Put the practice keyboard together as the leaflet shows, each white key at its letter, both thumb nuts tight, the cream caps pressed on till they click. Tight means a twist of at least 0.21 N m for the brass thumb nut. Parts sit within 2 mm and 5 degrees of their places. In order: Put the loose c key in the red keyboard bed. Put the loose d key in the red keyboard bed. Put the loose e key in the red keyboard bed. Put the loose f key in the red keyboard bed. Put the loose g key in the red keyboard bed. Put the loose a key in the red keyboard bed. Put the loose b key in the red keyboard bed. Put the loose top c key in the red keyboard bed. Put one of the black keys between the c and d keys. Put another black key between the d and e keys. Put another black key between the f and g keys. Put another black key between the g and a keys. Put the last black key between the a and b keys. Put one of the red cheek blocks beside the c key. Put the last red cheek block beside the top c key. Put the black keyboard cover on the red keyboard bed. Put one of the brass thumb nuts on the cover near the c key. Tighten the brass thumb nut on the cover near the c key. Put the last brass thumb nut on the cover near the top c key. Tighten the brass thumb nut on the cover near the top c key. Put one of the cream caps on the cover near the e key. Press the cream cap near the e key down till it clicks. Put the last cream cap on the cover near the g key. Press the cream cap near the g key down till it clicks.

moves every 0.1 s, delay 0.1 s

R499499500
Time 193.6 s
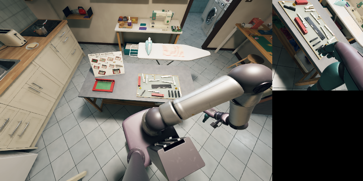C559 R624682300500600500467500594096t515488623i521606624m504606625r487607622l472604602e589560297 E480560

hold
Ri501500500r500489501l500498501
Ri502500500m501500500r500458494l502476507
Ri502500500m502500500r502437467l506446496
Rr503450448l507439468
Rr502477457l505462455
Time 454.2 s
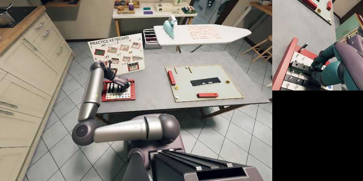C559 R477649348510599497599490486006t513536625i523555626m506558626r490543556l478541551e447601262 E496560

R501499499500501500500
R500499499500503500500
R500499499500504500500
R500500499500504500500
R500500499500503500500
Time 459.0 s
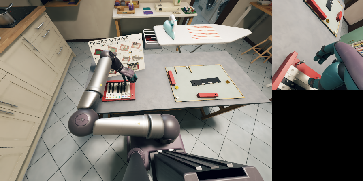C559 R493638356500599485600501504042t514518625i523575625m507576626r490540566l479539559e450586272 E496560

R589500522504499500500e507489537
R589501521504499500500e510489543
R589502522505499500500e513489548
R589503522505499500500e518488553
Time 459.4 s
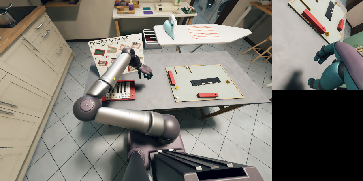C560 R518638362499599489600501505043t514518625i524575625m507576626r490540566l479539559e452583282 E496560

R589505522505499500500e523487557
R589505522505499500500e529486560
R589506522505499500500
R589507522505499499500
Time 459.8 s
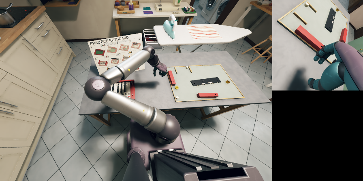C560 R547640369499600493600502507043t514518625i524575625m507576626r490540566l479539559e460578300 E496560

R582507520505499499500
R571507517
R551505512503499500500
R530503507
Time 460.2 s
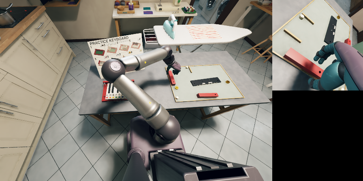C560 R575642375499600497600501508043t514518625i524575625m507576626r490540566l479539559e477573321 E496560

Re507501508
hold
hold
hold
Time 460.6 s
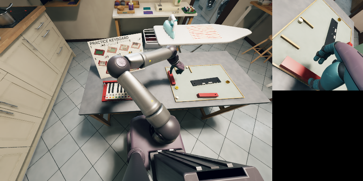C560 R578642377499600498600501508043t514518625i524575625m507576626r490540566l479539559e479573323 E496560

R499510497501502499500
R498520496502504499500
R497527495
R499527497
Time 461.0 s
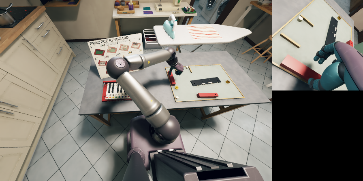C560 R577647376500600500600500505043t514518625i524575625m507576626r490540566l479539559e478576324 E496560

R500525498
R501524499t501506500i500495500m500494500
R501517499
R501510499t500506500i500495500m500494500
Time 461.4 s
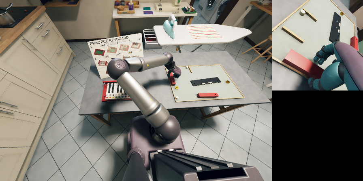C560 R577655376500600500600500505037t515520625i524573625m507573626r490540566l479539559e478578325 E496560

Rt500505500i500495500m500494500
Rt500505500i500495500m500494500
R500500499t500505500i501500500m500499499
Rt500502500i500501500
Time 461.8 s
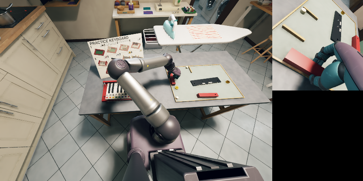C560 R577656376500600500600500505027t515527625i524568626m507568626r490540566l479539559e478579326 E496560

Rt500506498i499496499m499494498
R500498499t501512496i499491498m499490497r500500497l500500498
R501488499t501516495i499489497m499488496
R501476500r500500497l501500497e497494494
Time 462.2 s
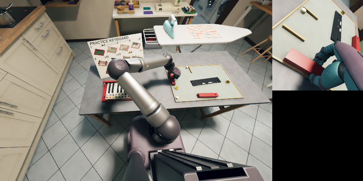C560 R577656375500600500600500505025t515528624i524568625m506568625r490540564l479540558e478579326 E496560

R501466500i499491498m500490497r500500497
R501464500t502517495i499492498r500500497l501500498
R501473499r500500497l500500498
hold
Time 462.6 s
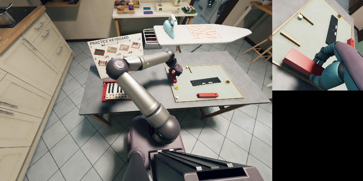C560 R577645376500600500600500505024t515528624i524567625m507567626r490540560l479540555e477575323 E496560

Rt501517495r500500497l500500498
hold
Rr500501498l500501498
hold
R495498498500496500500
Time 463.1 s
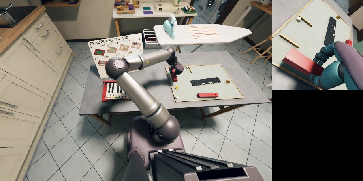C560 R577644376500600500600500505024t515528624i524567625m507567626r491540558l479540552e477575323 E496560

R483495495500489500500r499501499l500501499
R465491491500478500500
R447487486500466500500
R433484482500457500500r500502499
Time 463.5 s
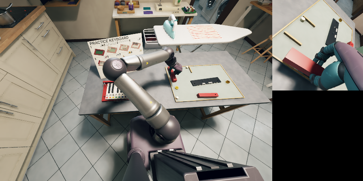C560 R570642374500600500598500519024t515528624i524567625m507567626r490541557l478541551e474567312 E496560

R426484480500452500500
R423486479500450500500e521440409
R422488480500450500500e537444415
R422490480499449500500e551449424
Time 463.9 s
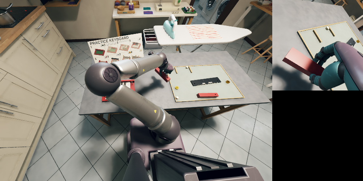C560 R549638370500600500579499562024t515528624i524567625m507567626r490543556l478541551e475551289 E496560

R422491480499449501500e564453437
R423493480499449501500
R423495479500450501500
R422497479500450501500
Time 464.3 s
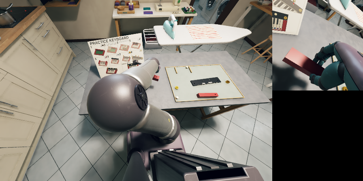C559 R523634364501600500532500595024t515528624i524567625m507567626r490543556l478541551e493536266 E496560

R422498480499450501500
R423498481499450501500e566484518
R427497482499452502500e543491522
R429496482500454502500e518497521
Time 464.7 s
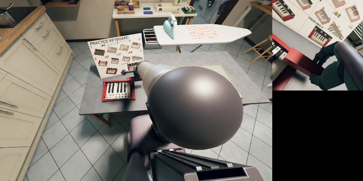C559 R493634357501600499469502595024t515528624i524567625m507567626r490543556l478541551e519527266 E496560

R427496482500453502500e495501520
R424496481500452502500
R422497481500450502500
R421498481499450503500
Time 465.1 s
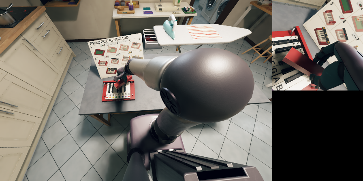C559 R469633351502600500425502566024t515528624i524567625m507567626r490543556l478541551e515528272 E496560

R421499481499449503500
R425501481498452503500e451519527
R439506484499460502500
R456510488499472502500
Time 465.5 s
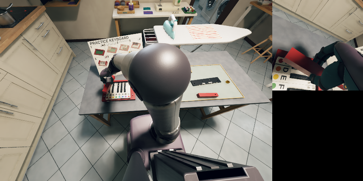C560 R444633345501600500401501515024t515528624i524567625m507567626r490543556l478541551e501533280 E496560

R476509493499484501500
hold
R498501499
hold
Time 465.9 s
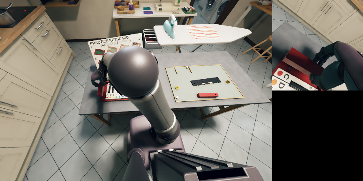C560 R435636343500600499400500495024t515528624i524567625m507567626r490543556l478541551e496536283 E496560

hold
R502504501
R503508501
R503510502500501499500
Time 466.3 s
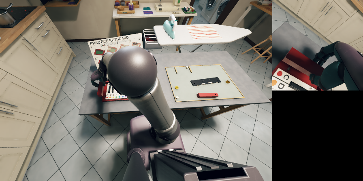C560 R435637344500600499400500495024t515528624i524567625m507567626r490543556l478541551e496536284 E496560

R503510501
R502507500
R502505500501500500500
R501504500
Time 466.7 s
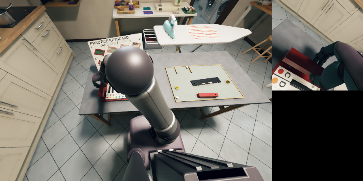C560 R436640344501600499400501496024t515528624i524567625m507567626r490543556l478541551e495537285 E496560

R501503500
R501502499
hold
hold
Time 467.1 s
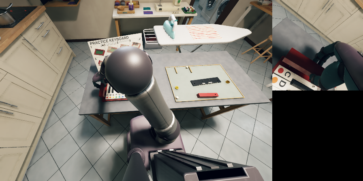C560 R436641344501600500400501496024t515528624i524567625m507567626r490543556l478541551e494537285 E496560

hold
R502499498
hold
R502499498
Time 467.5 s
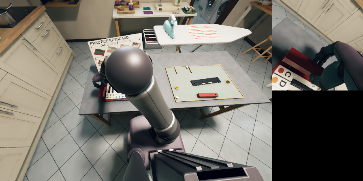C560 R436641344501600500400501496024t515528624i524567625m507567626r490543556l478541551e495537285 E496560

hold
hold
R501499499
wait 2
R500504500499500499500
R500509500498500499500
R500512500
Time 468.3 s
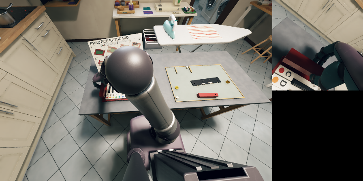C560 R436641344501600500400501496024t515528624i524567625m507567626r490543556l478541551e494537285 E496560

R500511500
R500509499
R501508499
R501506499
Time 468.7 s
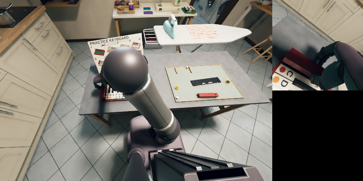C560 R436646344502600498400502496024t515528624i524567625m507567626r490543556l478541551e492539288 E496560

hold
hold
hold
R500502499500501500500
R499504499499502501500
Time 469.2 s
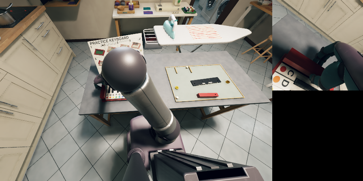C560 R436647344502600498400502496024t515528624i524567625m507567626r490543556l478541551e491539288 E496560

R499506499e494503501
R500506499
R502504499500498500500
hold
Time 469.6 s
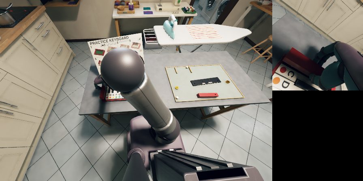C560 R435649344501600497400501498024t516528624i524567625m507566626r490543556l478541551e490540288 E496560

R503500499500497500500
R502500499500497500500
R502502499
R501503499
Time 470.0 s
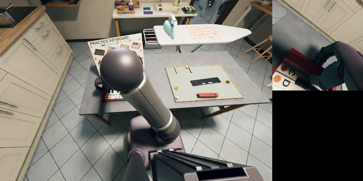C560 R436650344502600497400501495024t516528624i524567625m507566626r490543556l478541551e490541289 E496560

R501504499
R501504499
R501506499
R501507499
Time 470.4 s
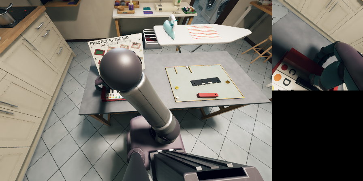C560 R436651344502600497400501494024t515528624i524567625m507566626r490543556l478541551e489541290 E496560

hold
Rt500517495m499492498
hold
hold
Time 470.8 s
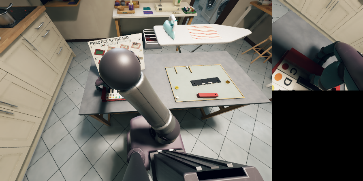C560 R436653344502600497400501494024t515528624i524567625m506567626r490543556l478541551e489542291 E496560

R500499499500501500500t500509498i499496499m500496499
Rt501500500i501500500m501500500
Rt500498500i500502500m500502500
R501498499t500497500i500503500m500503500
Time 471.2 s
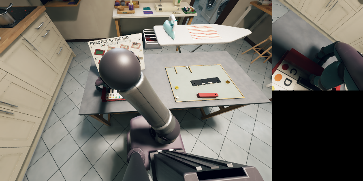C560 R436653344502600497400502495026t515526625i524567625m507567626r490543556l478541551e489542291 E496560

R501492499
R501485499i500501500
R501475500m500501500r500499501l500499501
R502468500m500501499r500499502l500499504
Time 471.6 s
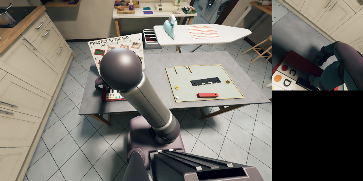C560 R436649344502600497400502495031t515524624i524570625m506570626r490543556l478541551e490540289 E496560

R502464500r500498506l500499503e513489485
R502465500r500499504l501499506
R501475500
Rr500498503l501499504
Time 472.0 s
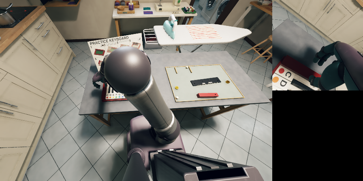C560 R436639344501600497400501495032t515524624i524570625m506571625r490541561l479540557e494537286 E496560

R501495499r500498503
Rr500499503
hold
Rr500501501
R508499499501502500500t500494500i500506500m500505500r500501501
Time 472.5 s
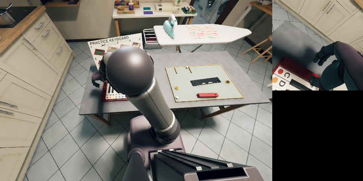C560 R436637344502600497400502495032t515524624i524570625m506571625r490539565l479539559e495537285 E496560

R522499498501505500500r500501501
R543499497501510500500
R564500497500514500500e536483486
R579500496500518500500e544481483
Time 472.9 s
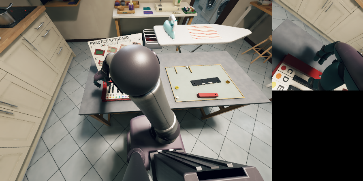C560 R444637344502600498400502502042t515518624i524576625m506575625r490540566l479539559e502533282 E496560

R586500496500519500500e549482481
R588500495500520500500e552484480
R589500495500520499500e553487479
R589501495500520499500
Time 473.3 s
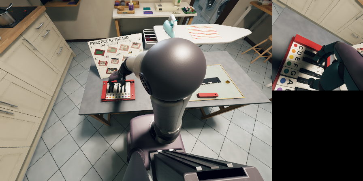C559 R468637343501600498402501520043t515518624i524576625m506576625r490540566l479539559e514528277 E496560

R589501495501520499500
R590501496501520499500
R590500496500520499500
R590500496500520499500
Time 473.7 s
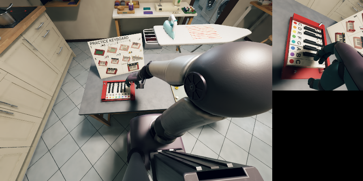C559 R500638341500600498411501545043t515518624i524576625m506576625r490540566l479539559e534526267 E496560

R589500496500520499500
R589501496500520499500e511501487
R590501496500520499500
R590501497500521499500
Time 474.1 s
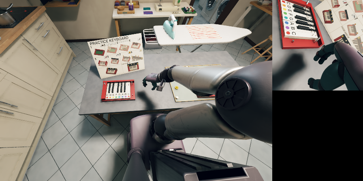C559 R525638339499600499421500562043t515518624i524576625m506576625r490540566l479539559e539526262 E496560

R589501497500520499500
R587501497500520499500
R587502498500519498500
R587503498500520499500
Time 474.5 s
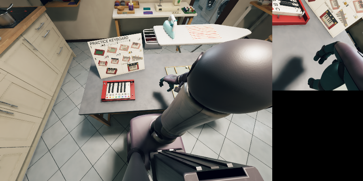C559 R557638337499600499440500580043t515518624i524576625m506576625r490540566l479539559e525527283 E496560

R589504497500520499500e518524582
R589504496500520500500e534527573
R590504495500520500500e544529562
R590505495500520500500e552531552
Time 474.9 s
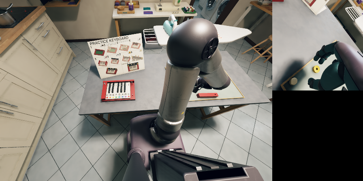C560 R586639336499600499459501591043t515518624i524576625m506576625r490540566l479539559e534536308 E496560

R589505494500520499500e555531541
R589506494500520499500e557532532
R588505495500520499500e557532524
R583505495500519499500e554531517
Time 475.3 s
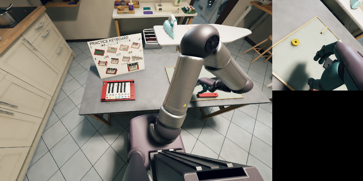C560 R612641334499600499478501598043t515518624i524576625m506576625r490540566l479539559e548544319 E496560

R570504496500517499500e545527511
R551503497501512499500e533520506
R529501498501507499500
hold
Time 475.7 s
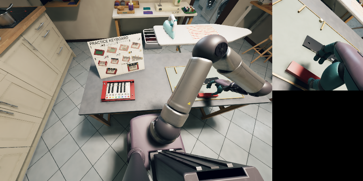C560 R636642332499600498497501600043t515518624i524576625m506576625r490540566l479539559e564553323 E496560

hold
hold
hold
hold
hold
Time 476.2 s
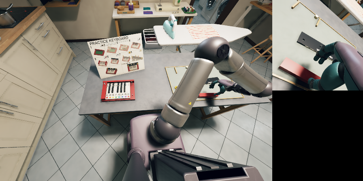C560 R639643332499600499500501600043t515518624i524576625m506576625r490540566l479539559e566554323 E496560

R498499499
hold
R498499499
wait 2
R500509497500501500500
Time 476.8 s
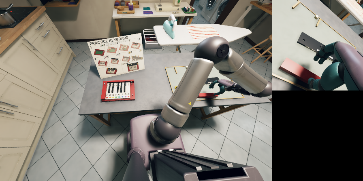C560 R639643332499600499500501600043t515518624i524576625m506576625r490540566l479539559e565554323 E496560

R502519494
R502527494501501500500
R501528495
R500526497
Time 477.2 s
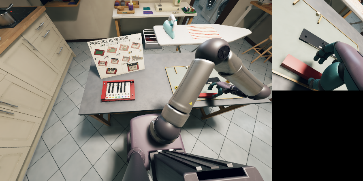C560 R639649331499600499501501600043t515518624i524576625m506576625r490540566l479539559e568556324 E496560

R499523498t500507500i500495500m500495500e508512507
R500516499
R499510499m500495500
Rt500505500i500496500m500495500
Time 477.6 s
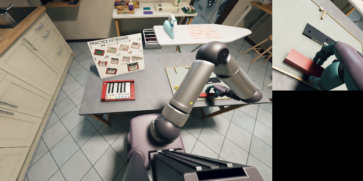C560 R639656331499600500501500600033t515524624i524571625m506571625r490540566l479539559e571560325 E496560

Rt500504500i500496500m500495500
Rt500504500i500496500m500495500
Rt500499500i500496500m500501500
Rt500504499i500499500m500498499
R500497499t501512497i499497499m500495498r500500498l500500498
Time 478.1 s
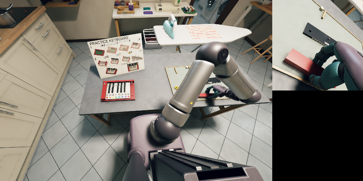C560 R639657331499600500501500600027t515526625i524568625m506568626r490540566l479539559e571560326 E496560

R500487499t502518495i499494498m500492497r500500497
R500475500t502518495i499493498m499492497l501500497
R500466500i499492498m499491497r500500497
R499464500r500500497l501501497
